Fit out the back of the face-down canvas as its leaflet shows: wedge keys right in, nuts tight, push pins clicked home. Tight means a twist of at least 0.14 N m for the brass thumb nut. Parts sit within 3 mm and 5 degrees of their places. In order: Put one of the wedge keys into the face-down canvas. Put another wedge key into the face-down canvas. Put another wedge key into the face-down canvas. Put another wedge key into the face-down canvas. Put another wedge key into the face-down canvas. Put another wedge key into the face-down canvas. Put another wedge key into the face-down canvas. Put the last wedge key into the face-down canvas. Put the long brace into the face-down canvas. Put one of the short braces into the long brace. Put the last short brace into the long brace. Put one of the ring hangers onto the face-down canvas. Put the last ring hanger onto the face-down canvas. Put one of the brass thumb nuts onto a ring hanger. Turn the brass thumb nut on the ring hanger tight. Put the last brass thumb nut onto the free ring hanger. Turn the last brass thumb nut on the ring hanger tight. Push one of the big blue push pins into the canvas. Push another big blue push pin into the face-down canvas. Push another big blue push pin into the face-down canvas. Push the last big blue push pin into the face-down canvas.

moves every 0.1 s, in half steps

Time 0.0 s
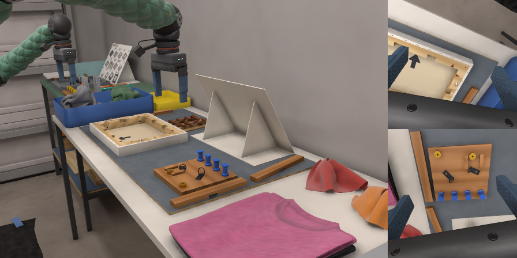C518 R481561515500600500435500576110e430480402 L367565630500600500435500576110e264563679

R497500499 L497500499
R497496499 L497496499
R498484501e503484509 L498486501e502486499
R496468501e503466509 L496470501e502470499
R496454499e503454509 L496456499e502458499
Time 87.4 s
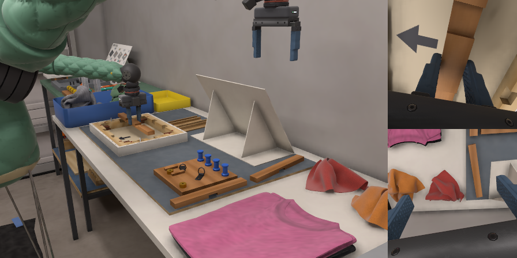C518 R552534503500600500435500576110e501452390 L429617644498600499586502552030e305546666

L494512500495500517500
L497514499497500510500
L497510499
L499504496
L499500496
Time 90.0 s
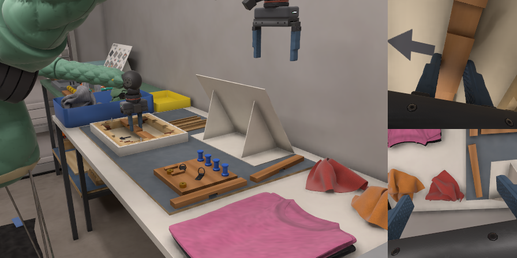C518 R553534504500600500435500576110e501452390 L430624644500600500586500552030e305549665

hold
L496502499500500500514
L496502499500500500508
hold
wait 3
R517508483500490500500 L498488501
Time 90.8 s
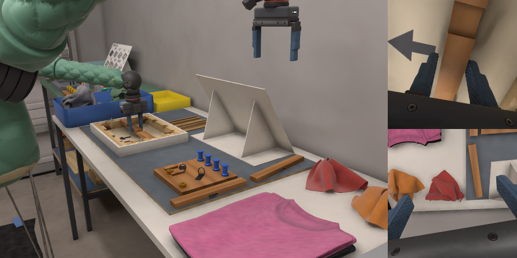C518 R552534504500600500435500576110e501452390 L430625644500600500586500552038e305549665

R540516464500478500500 L501474496499502498500
R563526445500466500500 L514452474499510498500
R580532433500458500500 L530438449500520500500
R585540429500452500500 L548440427501528502500
R582546432499448498500 L561452415500530500500e605496503
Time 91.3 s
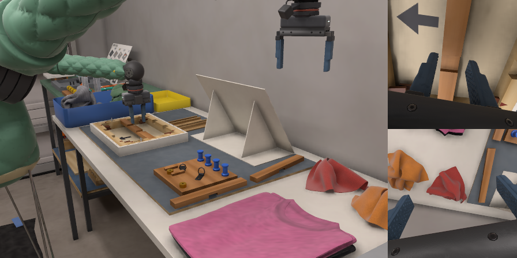C518 R570541489499600500414499552110e504464382 L436612635500600500592500540038e312546666

R571552438499452498500 L570466405500532500500e621498499
R558552449501462497500 L572482404500532500500e627506493
R540550464501470497500 L574494403500532500500e631516485
R524542477499478498500 L574498405500530500500e634518477
R509524488499488498500 L576500405499530498500e633512474
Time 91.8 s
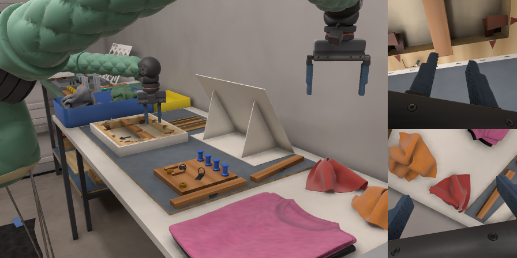C518 R585555478500600500402500520110e507475378 L456607609500600500599500512038e340547664

R501508496 L578500402499530498500
L576500403500530500500
L578500402500530500500
L578502402499530498500
L576502403499528498500e629506439
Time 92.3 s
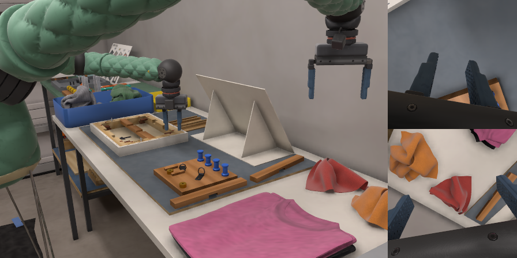C518 R586556477500600500402500518110e507476378 L478607583500600500599500484038e372549655

L574500405500528500500
L574498405499528498500
L575500401499530498500
L574500403499530498500
L574498403499530498500
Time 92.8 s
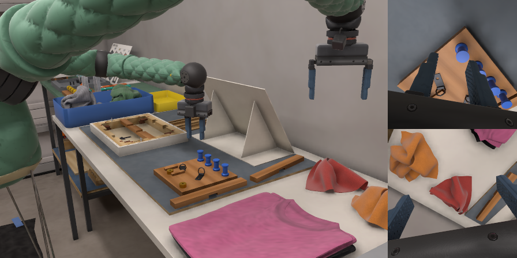C518 R586556477500600500402500519110e507475378 L499607557499600500591500458038e399549638

L574498405499528498500
L576498405499528498500
L576500403501530497500
L578500404501534497500
L579502412499534498500
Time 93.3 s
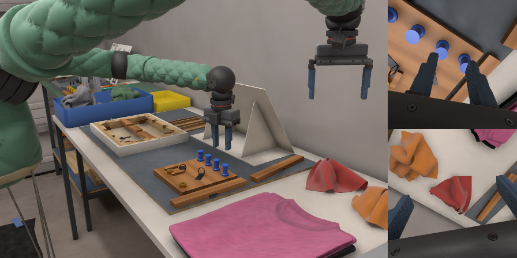C518 R586556477501600500402500519110e507475377 L520607532500600500576501434038e423548615

L579506425499526498500
L581512441499518498500
L582518473
L582526503
L570528530
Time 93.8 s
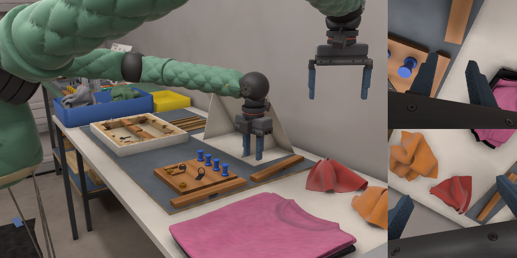C518 R586556477501600500402501518110e507475377 L543611520499600500565501424038e437547594

L558524543
L543518548
L531516544
L515510531
hold
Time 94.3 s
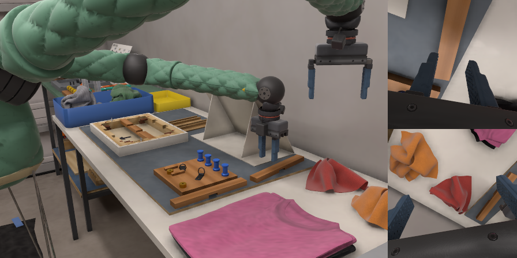C518 R586556477501600500402501518110e506475377 L555616530500600500566500424038e439548589

hold
hold
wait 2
R496498499
R494498500
hold
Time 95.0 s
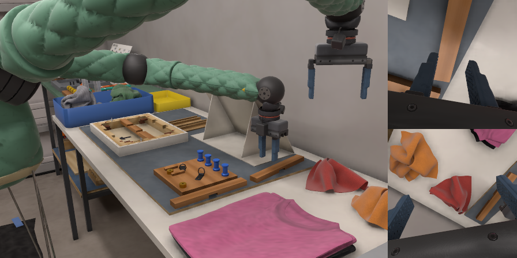C518 R586556477501600500402501518110e506475377 L555616530500600500566500425038e439548589

hold
hold
L495518504
L494536506
L494546506
L495540504
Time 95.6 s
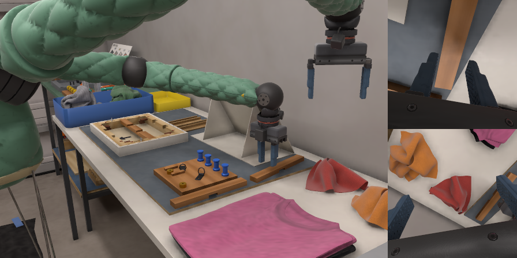C518 R586556477501600500402501518110e506475377 L554621531500600500566500425038e438551589

L496538501
L498534501
L498524501
L496514499
L496504499
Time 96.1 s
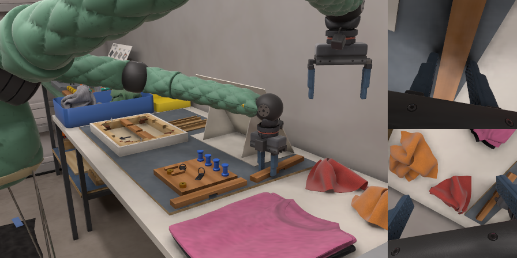C518 R586556477501600500402501518110e506475377 L554630531500600500566500425038e438555588

hold
L498498501500500500462
hold
hold
hold
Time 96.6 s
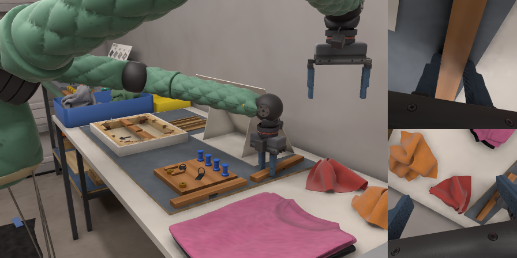C518 R586556477501600500402501518110e506475377 L554630531500600500566500425030e438555588

hold
hold
L496488499
L492472496
L475454479
L453446457
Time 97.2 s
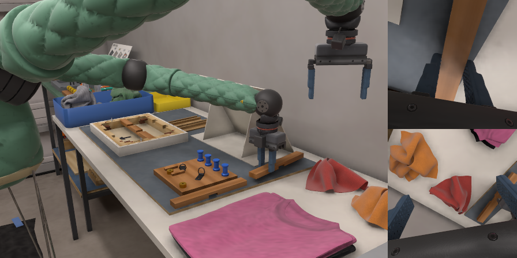C518 R586556477501600500402500518110e506475377 L552625529500600500566500425030e438552590

L432444441
L418452436
L404460433
L394468434
L383476463
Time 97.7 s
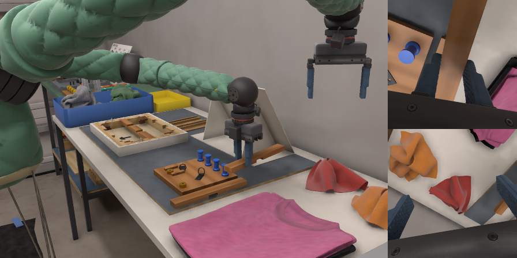C518 R585556477501600500402501518110e506475377 L530612513501600500566500425030e434549599

L378484497
L382490538499504503500
L388494566501508502500
L398498588501508502500
L405502596501506502500
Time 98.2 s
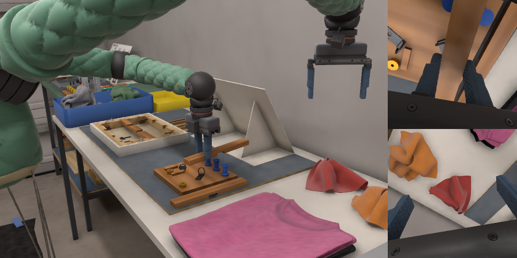C518 R585556477501600500402501518110e507475377 L501609524501600500562500422030e418548622

L409502601501506502500
L409502603501506502500
L412502604501506502500
L412504604501506502500
L412504604500506500500
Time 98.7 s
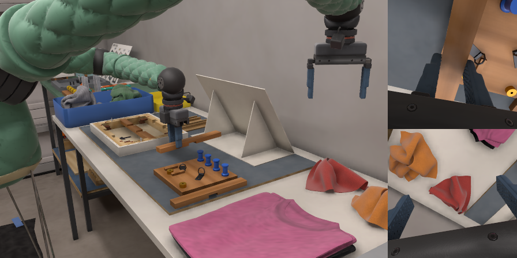C518 R585556477501600500402501518110e507475377 L478609550500600500558500419030e391547644

L411504602500506500500
L411502602501506502500
L412502599501506502500
L414502605500506500500e390488544
L417504606500506500500e390484537
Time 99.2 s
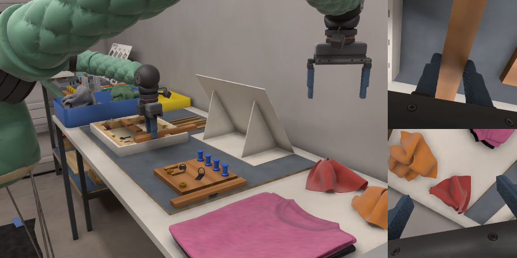C518 R585556477501600500402501518110e507475378 L455609577501600500553500415030e358545661

L423502604e394486530
L425504605500504500500e392486524
L427506609
L426504614
L429506615
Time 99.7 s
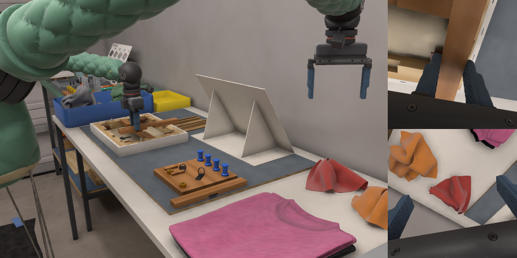C518 R586556477500600500402500518110e507476378 L435610606500600500551500414030e323540667

L434506613e411488500
L436506612e420486497
L436508617e420486495
L435514615e429492491
L438514607e443492491
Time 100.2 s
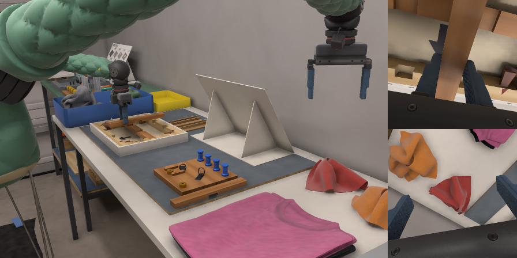C518 R585556477500600500402500519110e507476378 L420612633500600500551499414030e295537666

L447522583
L463528551
L478520527
L493508509
hold
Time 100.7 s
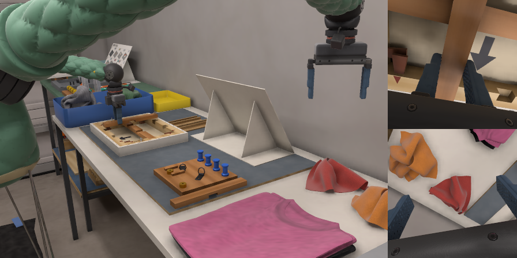C518 R586556477500600500402500519110e508476378 L410617649500600500551500414030e285536664

hold
L499504503510500503500
L499508504518500504500
L499514503518500502500
L498518501509498501500
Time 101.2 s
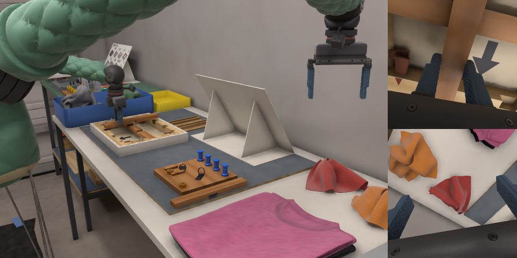C518 R586556477500600500402500518110e508476378 L411618650498600509551509414030e288537664

L496514499
L493504498502500499500
L492500496
L492500496500500500500
L496502499499500503500
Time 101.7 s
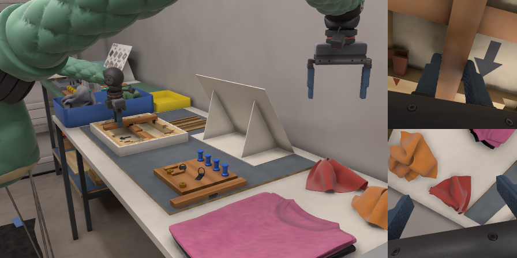C518 R585556477501600500402500518110e507476378 L410620649498599511551511415030e288537664

L498504501
L498504501497500503500
L497504499497500503500
hold
L499502496
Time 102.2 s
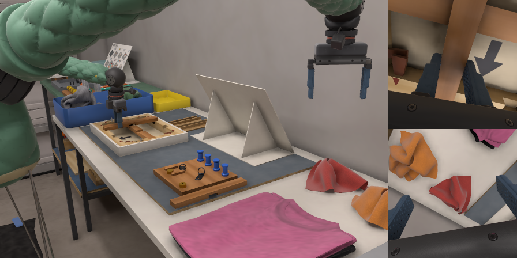C518 R586556477500600500402500518110e507476378 L410620649495599509551510415030e289538664

L500502494
L500502494497500499500
L499506496490500495500
L499510498483500489500
L497512499486500490500
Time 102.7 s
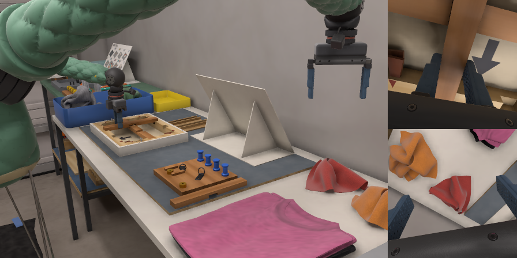C518 R586556477500600500402500518110e507476378 L410621648498600503551503414030e287538664

L497510499
L496506501
hold
L497502503
L499504504
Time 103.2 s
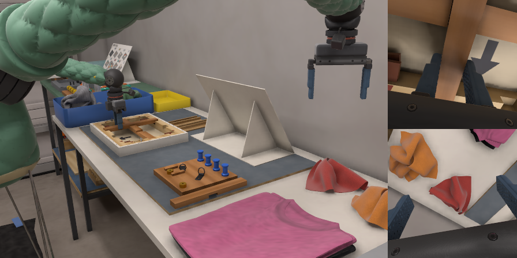C518 R586556477500600500402500519110e508476378 L410622648501600500551500414030e286539664

L501504502
L502502499
L502504499
L500510500
L498512501
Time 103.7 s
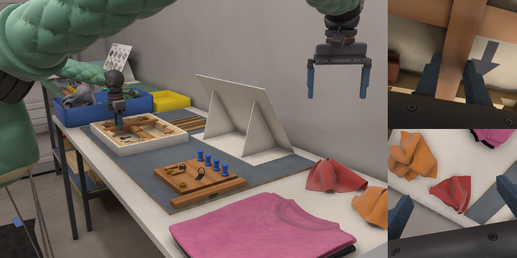C518 R585556477501600500402500518110e508476378 L410623648500600500551500414030e287539664

L498512501
Le521500505
hold
hold
hold
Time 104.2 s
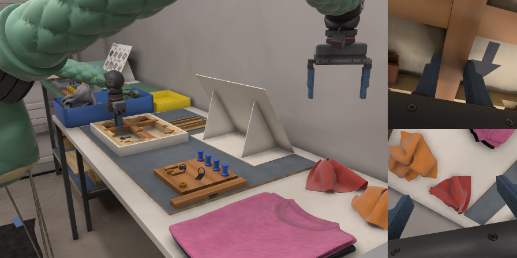C518 R586556477500600500402500518110e508476378 L410624648500600500551500414030e287539664

L498502501
hold
hold
hold
L497500499
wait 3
L498500501500500500515
L498502501500500500508
hold
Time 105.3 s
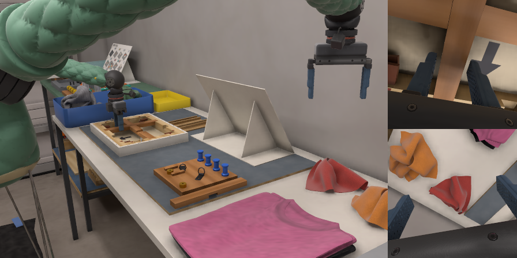C518 R586556477500600500402500519110e507476378 L411624648500600500551500414044e287539664

hold
hold
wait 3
L496502499
hold
hold
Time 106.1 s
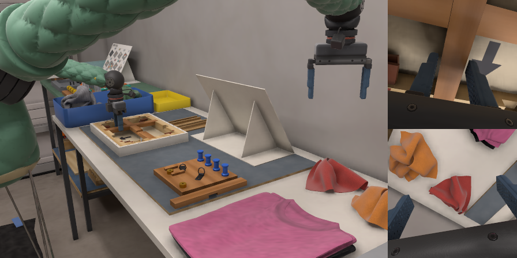C518 R586556477500600500402500518110e507476378 L410624648500600500551500414038e287539664

L496498501
L496484501
L501468496
L519456465
L539454431
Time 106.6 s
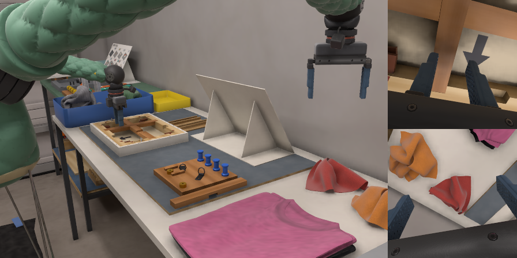C518 R585556477501600500402501519110e507476378 L413617644500600500551500414038e288537664

L554464406e593502518
L558476396498500501497e608504517
L560488394
L560496394
L559500392
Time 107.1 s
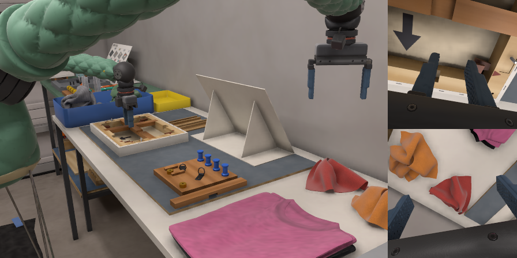C518 R586556477500600500402500518110e507476378 L430612616500600500551500414035e311539667

L560502389e637522496
L559502392e636520489
L560500394e636522483
L560502394e640522475
L560500394e640520469
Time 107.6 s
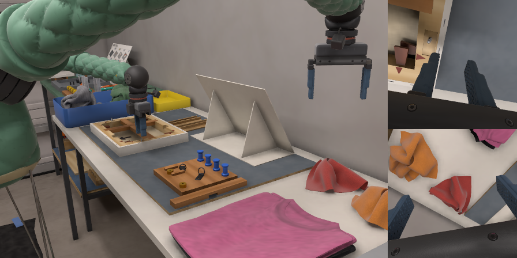C518 R586556477500600500402500518110e507476378 L446612587500600500551500414035e342544665

L563500390e641518462
L561502391
L559500392
L560500389
L562500393
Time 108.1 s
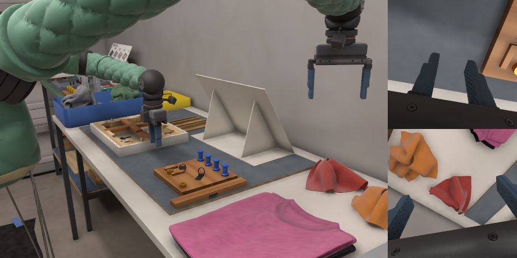C518 R586556477500600500402500518110e507475378 L463612558500600500551500414035e375549653

L562500393
L560500389e624514419
L559500392e616510416
L561500391499498498500
L560500394
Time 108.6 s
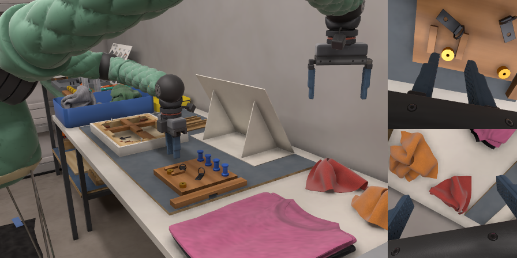C518 R586556477500600500402500519110e507475378 L481612529500600500552500415035e403552634

L559500392
L557500392
L556502395
L554506402
L543510419
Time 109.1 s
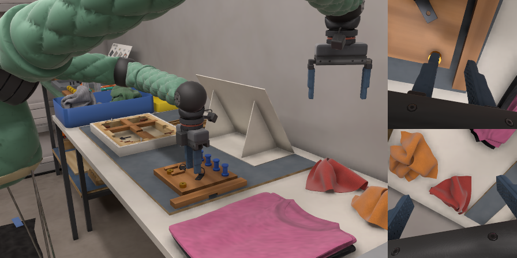C518 R586556477501600500402500518110e507475377 L497613501500600500552500415035e425554610

L529512445
L514508474
hold
hold
hold
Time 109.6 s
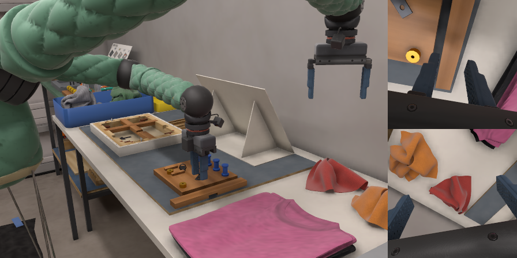C518 R586556477501600500402501518110e507475377 L500614496500600500552500415035e430555603

L496500499
hold
L500512500
L501530502
L501544502
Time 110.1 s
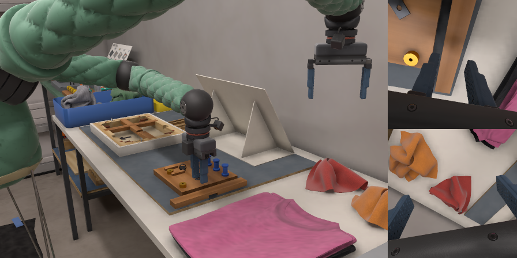C518 R586556477501600500402500519110e507475377 L500618496500600500552500415035e429556603

L501548502502498499500
L498546501
L498544501
L496538501
L496522501
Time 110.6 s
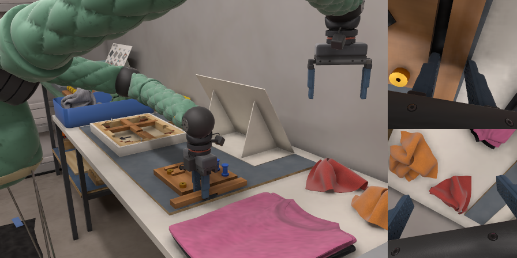C518 R586556477501600500402501518110e507475377 L500629496500600500553500415035e429562602

L497508499
L497502499
hold
R496500499
hold
L498500501500500500466
hold
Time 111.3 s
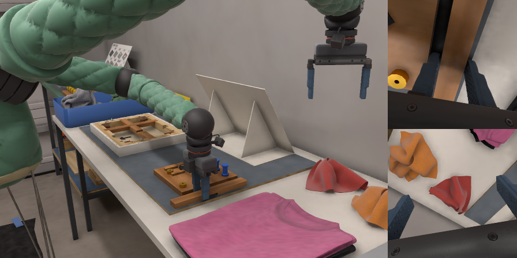C518 R585556477501600500402501518110e507475377 L500630496500600500553500415035e428562601

hold
hold
hold
hold
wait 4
L498480501
